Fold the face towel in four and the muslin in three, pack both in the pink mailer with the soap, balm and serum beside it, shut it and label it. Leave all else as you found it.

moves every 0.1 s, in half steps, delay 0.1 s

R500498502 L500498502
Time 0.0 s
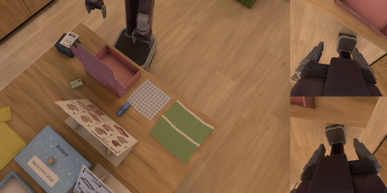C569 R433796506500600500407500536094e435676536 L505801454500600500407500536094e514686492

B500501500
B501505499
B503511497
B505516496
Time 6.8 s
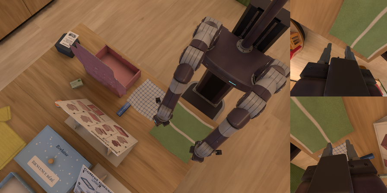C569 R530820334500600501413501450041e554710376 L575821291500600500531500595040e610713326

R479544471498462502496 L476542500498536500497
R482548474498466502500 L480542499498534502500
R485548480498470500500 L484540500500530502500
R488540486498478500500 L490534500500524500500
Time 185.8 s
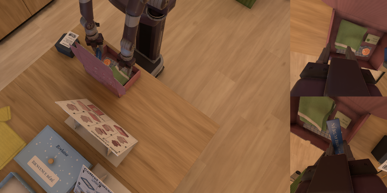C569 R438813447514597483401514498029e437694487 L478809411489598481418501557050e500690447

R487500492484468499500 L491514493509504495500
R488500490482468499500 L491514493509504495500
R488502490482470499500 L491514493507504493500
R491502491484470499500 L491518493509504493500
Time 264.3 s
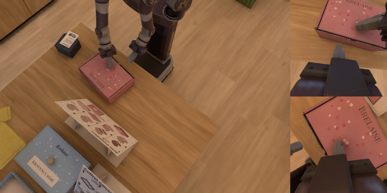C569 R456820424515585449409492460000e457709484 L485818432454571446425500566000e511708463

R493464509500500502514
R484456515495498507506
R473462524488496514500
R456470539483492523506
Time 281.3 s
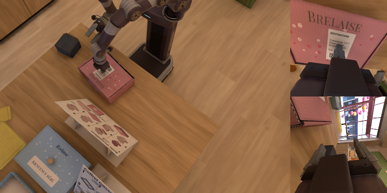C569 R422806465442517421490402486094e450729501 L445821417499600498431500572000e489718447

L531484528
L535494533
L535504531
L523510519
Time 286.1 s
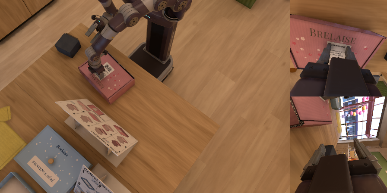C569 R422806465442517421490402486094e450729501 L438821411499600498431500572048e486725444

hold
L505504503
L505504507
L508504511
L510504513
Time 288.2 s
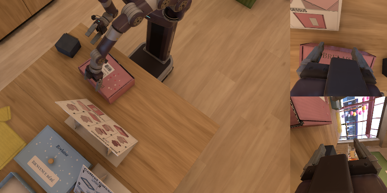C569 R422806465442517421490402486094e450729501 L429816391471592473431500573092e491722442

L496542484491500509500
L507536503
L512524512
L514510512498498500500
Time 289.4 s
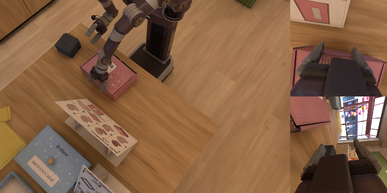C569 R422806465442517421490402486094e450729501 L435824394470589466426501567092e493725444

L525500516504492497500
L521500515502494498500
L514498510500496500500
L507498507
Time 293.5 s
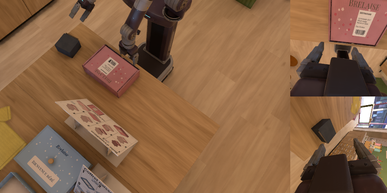C569 R404786487438557446463418456094e448685525 L484789422497600498427500568092e520682458

done
